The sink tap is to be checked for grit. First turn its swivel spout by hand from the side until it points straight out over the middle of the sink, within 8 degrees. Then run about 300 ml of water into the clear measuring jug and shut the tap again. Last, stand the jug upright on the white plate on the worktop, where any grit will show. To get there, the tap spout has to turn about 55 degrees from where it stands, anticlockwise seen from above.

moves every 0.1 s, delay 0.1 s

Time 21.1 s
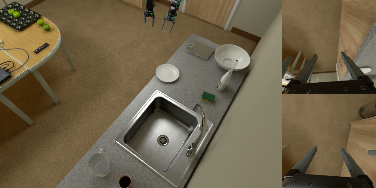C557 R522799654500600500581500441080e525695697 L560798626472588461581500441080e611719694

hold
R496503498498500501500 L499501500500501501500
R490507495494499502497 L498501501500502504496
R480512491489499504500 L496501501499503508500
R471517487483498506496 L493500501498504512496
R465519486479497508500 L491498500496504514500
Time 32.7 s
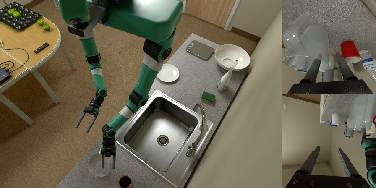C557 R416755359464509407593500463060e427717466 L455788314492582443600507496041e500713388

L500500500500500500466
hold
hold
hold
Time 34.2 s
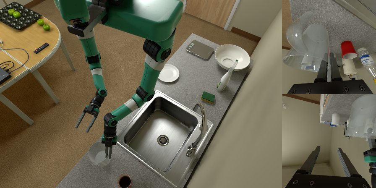C557 R416755359464509407593500463060e427717466 L455778328487582444599507486008e510717400

L499499538500508501500
L499500524
hold
hold
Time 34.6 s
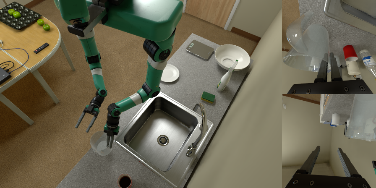C557 R416755359464510407593500463060e427717466 L455777341481582446597507477008e517718406

hold
hold
hold
B500500503
B500500508
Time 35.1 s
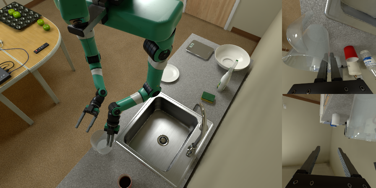C557 R416755359464509407593500463060e427717466 L455778343481582446597507476008e518719407

B500501515
B500501521
B500502527
B501502533
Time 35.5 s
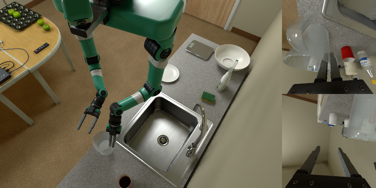C557 R420755356468509406595500468060e426717464 L459778342483582445598507481008e519719408

B501502539
B501502544
B500502549
B501503555
